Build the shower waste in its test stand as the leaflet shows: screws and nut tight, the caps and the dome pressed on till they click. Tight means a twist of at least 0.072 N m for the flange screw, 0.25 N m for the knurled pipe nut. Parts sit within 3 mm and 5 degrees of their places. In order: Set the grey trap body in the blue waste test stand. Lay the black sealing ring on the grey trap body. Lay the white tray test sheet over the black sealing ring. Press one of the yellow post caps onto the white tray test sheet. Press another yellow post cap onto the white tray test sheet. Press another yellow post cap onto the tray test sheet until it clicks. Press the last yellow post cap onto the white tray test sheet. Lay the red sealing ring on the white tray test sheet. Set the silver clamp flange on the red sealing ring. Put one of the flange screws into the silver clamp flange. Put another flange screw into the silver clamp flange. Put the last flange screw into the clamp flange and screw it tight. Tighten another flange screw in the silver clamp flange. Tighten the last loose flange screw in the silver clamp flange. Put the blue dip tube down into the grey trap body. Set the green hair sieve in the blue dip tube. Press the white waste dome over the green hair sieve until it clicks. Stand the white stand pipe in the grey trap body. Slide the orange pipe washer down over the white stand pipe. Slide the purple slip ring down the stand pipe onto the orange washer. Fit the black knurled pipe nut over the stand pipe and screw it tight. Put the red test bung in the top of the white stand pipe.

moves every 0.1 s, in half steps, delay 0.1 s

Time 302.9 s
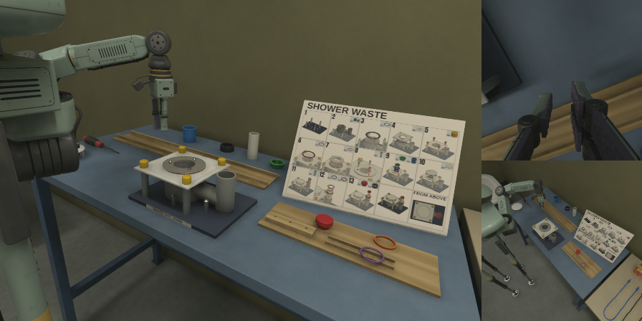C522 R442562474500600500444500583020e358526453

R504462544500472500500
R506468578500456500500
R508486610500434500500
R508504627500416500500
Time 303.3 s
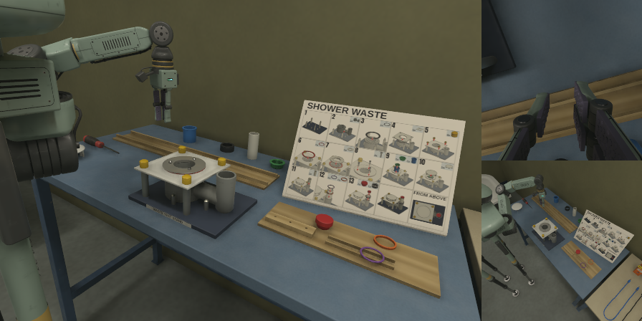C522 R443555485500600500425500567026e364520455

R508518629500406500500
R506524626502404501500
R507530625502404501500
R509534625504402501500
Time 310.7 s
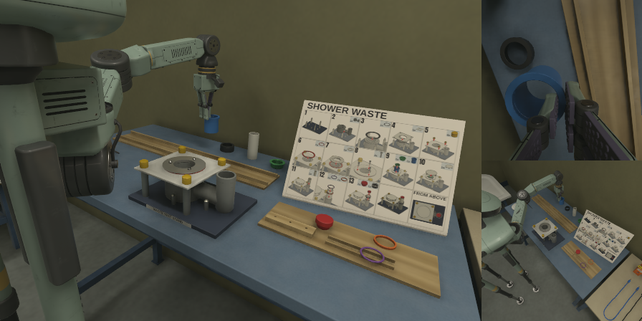C522 R473560515501600502430502429007e414519448

R490468370499492496500
R488474370499490496500e422494461
R489476368501490496500e427500461
R489478368501490496500
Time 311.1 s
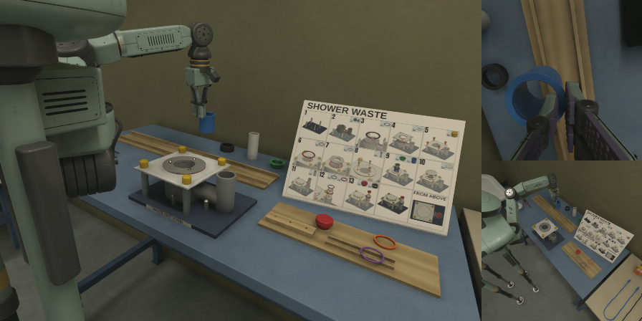C522 R471553489504600505434506425007e395513438

R490478364501490496500
R490478364501490496500e452506467
R490478366501490496500e459510472
R487482367501490498500e466508476
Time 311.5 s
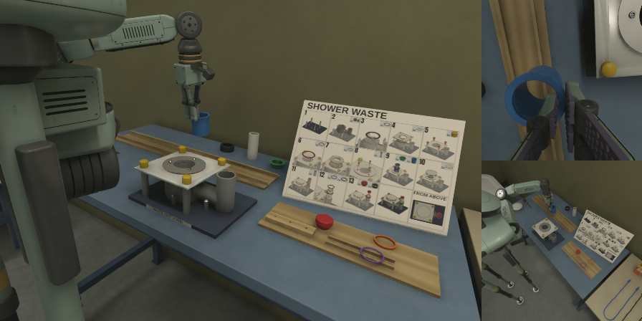C522 R469548461506599509440511421007e382512429

R487484369501490498500e473510485
R488494370501492498500e478506484
R488506376501492498500
R490524396
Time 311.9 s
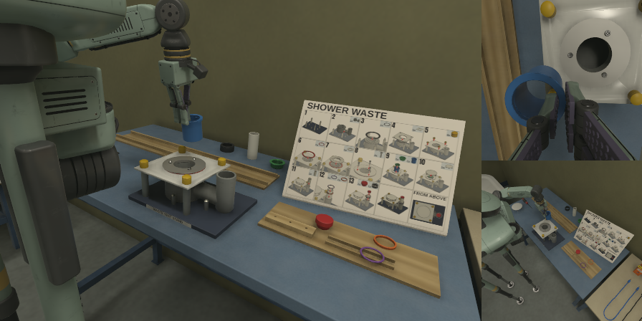C522 R466545435507599512446514417007e376513424

R492538422499496497500
R497540457
R499530483
R501514496
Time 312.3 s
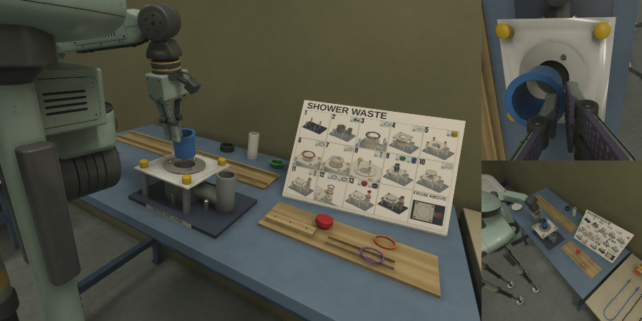C522 R464553418508599513449515416007e372514421

R500506500
hold
hold
hold
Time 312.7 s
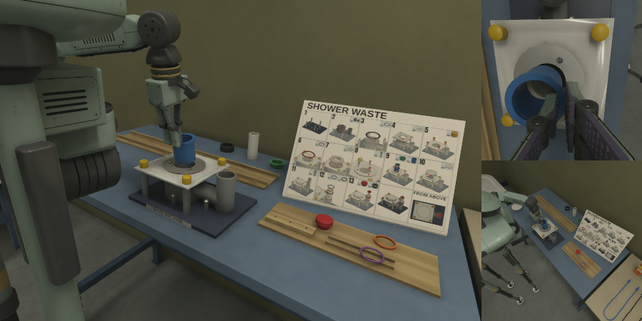C522 R464554418508599513448515416007e372514421

hold
hold
R499498502
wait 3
R501510498
R501518498
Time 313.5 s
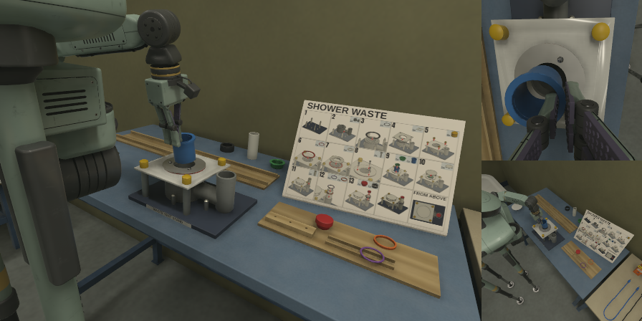C522 R464554418508599513448515416007e372514421

R499516497
hold
R497502495
R497502495
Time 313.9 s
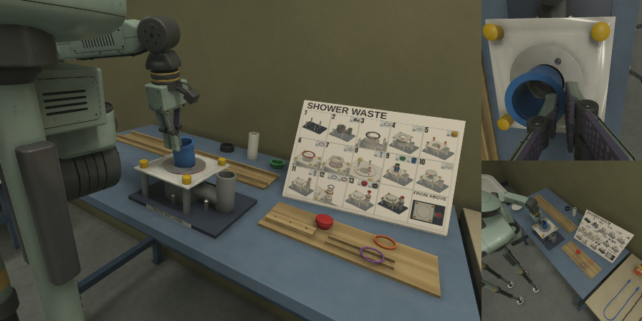C522 R464556417508599513449515416007e372515421

R499502497495500503500
R501500503492500506500
R504500506489500507500
R504502506489500507500
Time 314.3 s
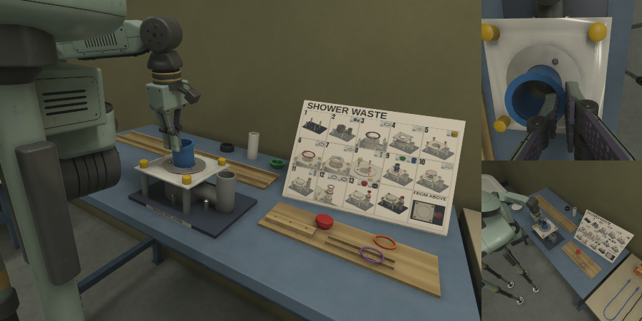C522 R464557418505600508448509415007e373515423

R504504508487500506500
R504506508489500509500
R503504505492500506500
hold
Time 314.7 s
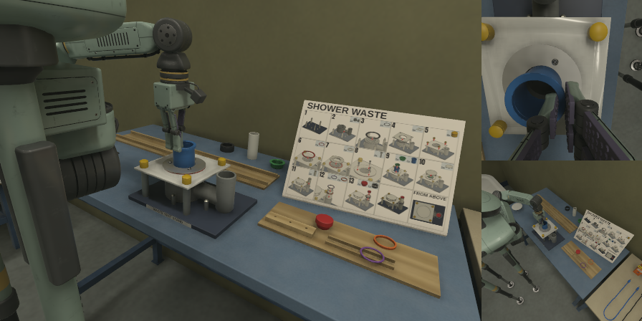C522 R465558419500600500448500415007e376514425

R500500500
hold
R500502500
R502506501
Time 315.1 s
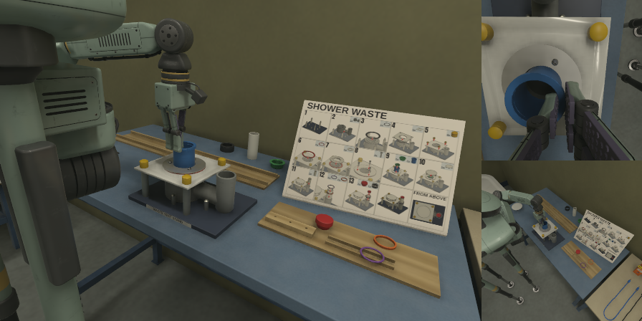C522 R465558419500600500448500415007e377514425

R502514501499500502500
R502526501
R500538500e496508501
R500542500e492510499
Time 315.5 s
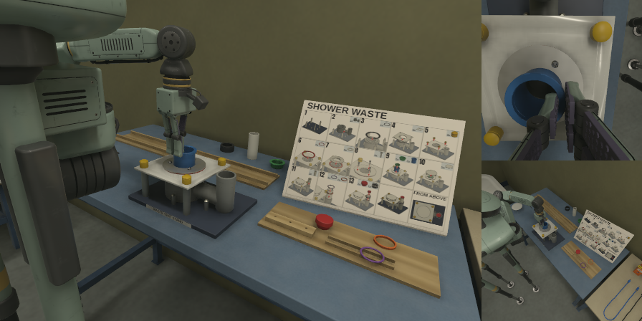C522 R466562419499600499448499415007e377514426

R499538502
R499528502
R500518500
hold
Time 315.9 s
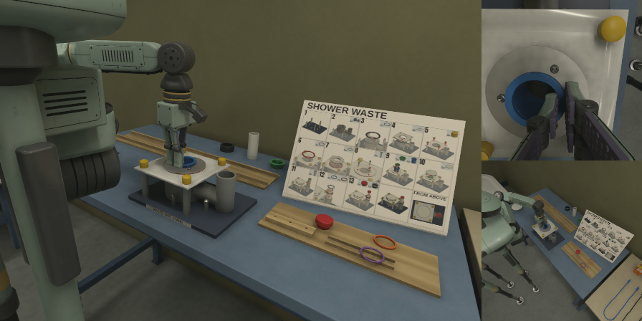C522 R465569419499600499448499415007e376517426

hold
R500500500
hold
R500500500500500500515
R500500500500500500513
hold
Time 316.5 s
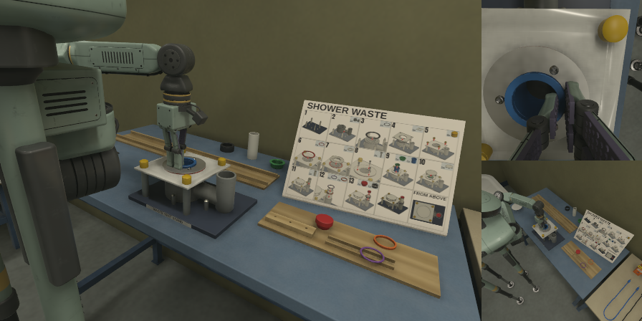C522 R465570419499600500448499415007e376517427

hold
hold
hold
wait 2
R500484500
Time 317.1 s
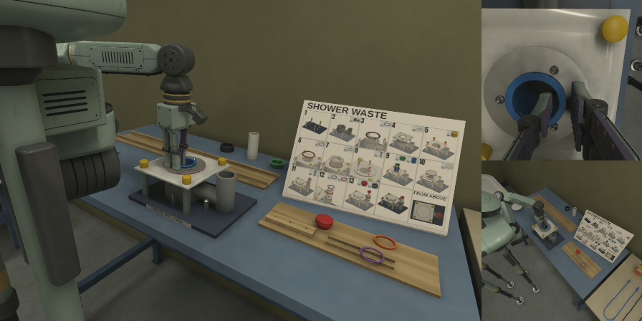C522 R465570419499600499448499415020e376517427

R503466503500498500500
R515440513500496500500
R533426528500492500540e537470515
R561430552500486500540e567476539
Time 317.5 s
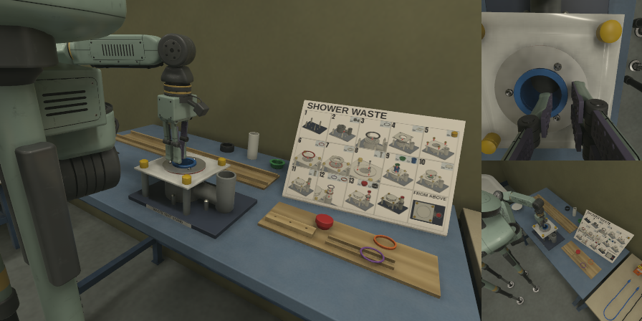C522 R467561421499600500450499414020e380513427

R584446576500480500540e592488560
R597466589500478500540e599488556
R603474595502474501540e609502559
R603480595503472499533e608504549
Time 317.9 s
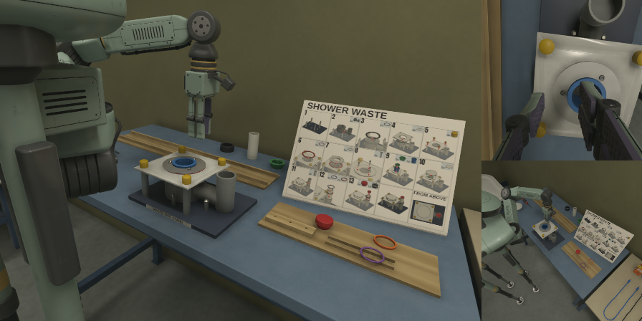C522 R485550437499600498462498407045e400511439

R604482598503472499500
R604482600503470499500
R603482595504470499500
R603482595504470499500
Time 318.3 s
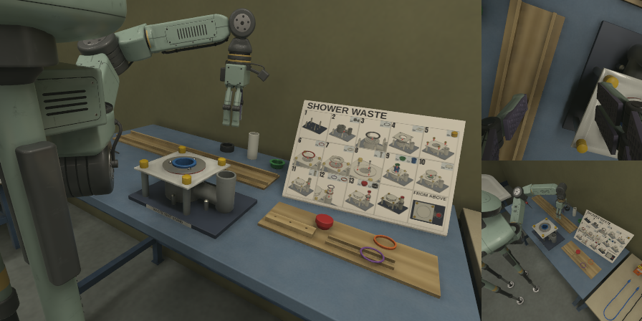C522 R506546456499600498482498402074e424509445

R603482597504470499500
R597486594503474497500
R593492588503476497500
R585518579504476499500
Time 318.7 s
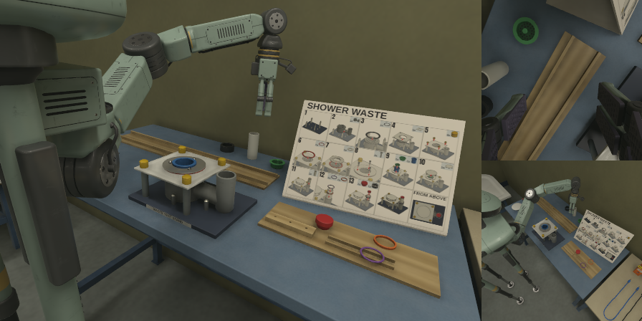C522 R524542474499600498500498400074e445510444

R577552572504478499500
R559592557504480499500
R537616540504480499500
R520616521504484499500
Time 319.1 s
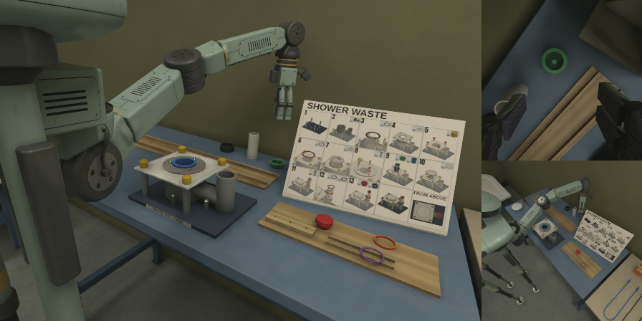C522 R540551488500600498515498401074e468517441

R507598511504490499500
R501582504503494499500
R499570502
R500568500
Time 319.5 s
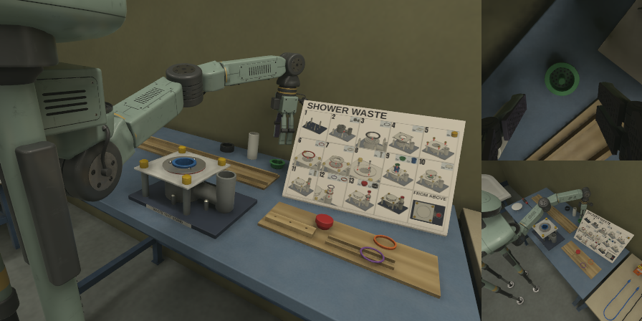C522 R542574491500600500524500403074e464528447

R500564500
R497556501
R499540502
R500524500
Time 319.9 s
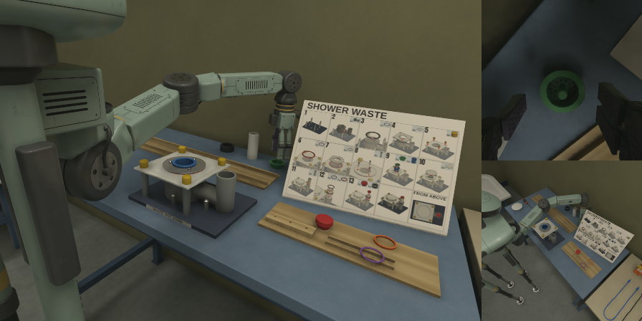C522 R542585491500600500524500403074e462532449

R500510500
hold
hold
R498504499
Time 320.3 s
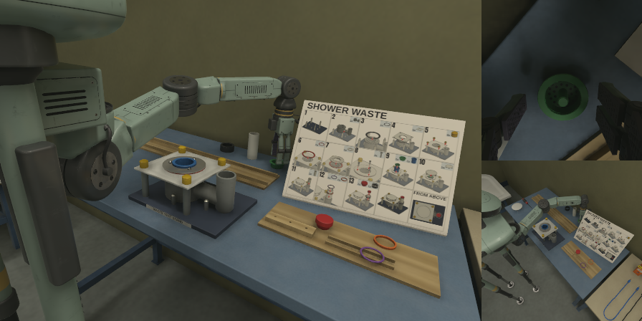C522 R542589491500600500524500403074e462534449

R499508497
R501512498
R501512498
R501508498
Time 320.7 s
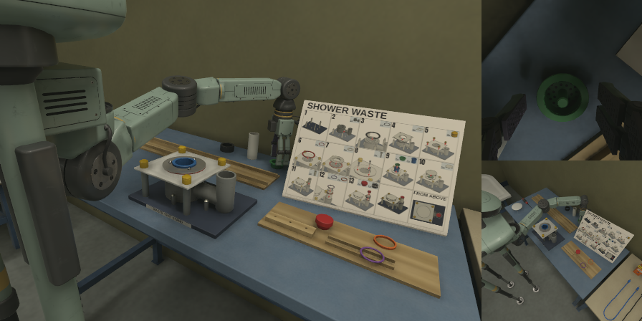C522 R542590491500600500524500403074e461534450

hold
hold
R500500500500500500460
R500500500500500500460
R500500500500500500460
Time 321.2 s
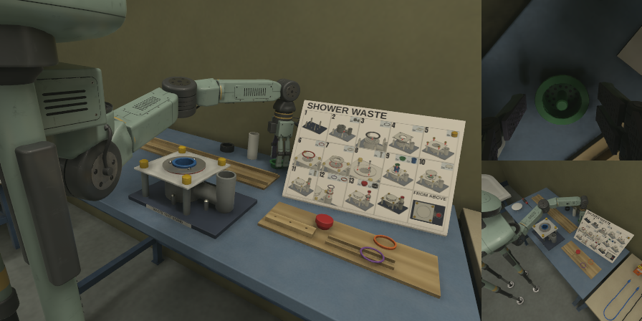C522 R542591490500600500524500403074e461535450

R500500500500500500460
R500500500500500500460
R500500500500500500490
R500500500500500500490
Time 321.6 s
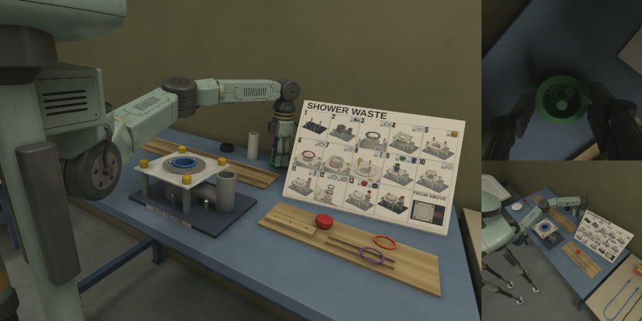C522 R542591490500600500524500403056e461535450

R500500500500500500490
hold
hold
hold
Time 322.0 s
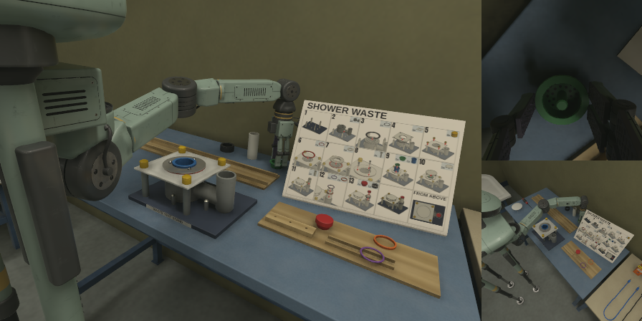C522 R542591490500600500524500403055e461535450

hold
R500488500
R502470501
R503444499
R503424499
R500412500
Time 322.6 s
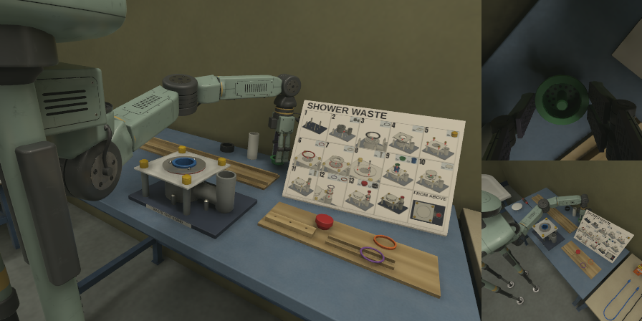C522 R542585490500600500524500403055e462532449

R500408500
R494398494
R482388484
R461390464
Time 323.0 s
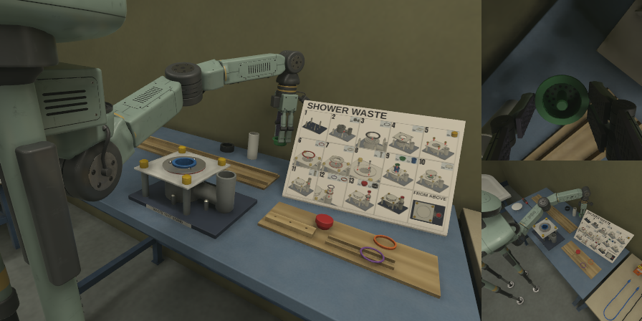C522 R541563490500600500524500403055e465521444

R440404446
R422430432
R410454422
R404478413
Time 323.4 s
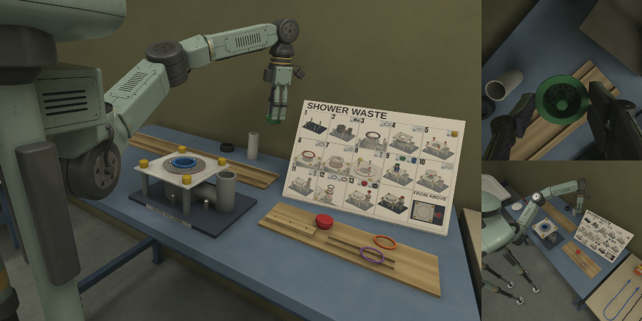C522 R529545478500600502524502403055e445510444

R401492410e380498506
R403504413e389512505
R399510416
R400514414
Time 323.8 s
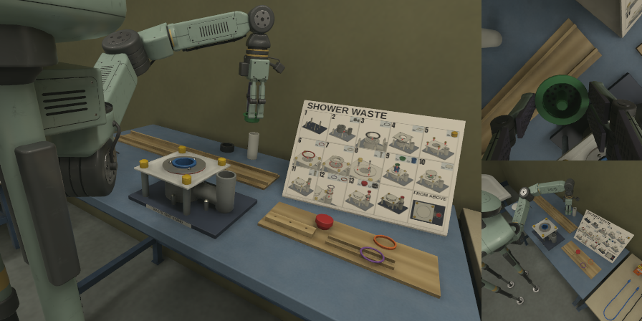C522 R509544460501600502524502403055e420509444

R402516415
R404520415
R404524413
R406532414
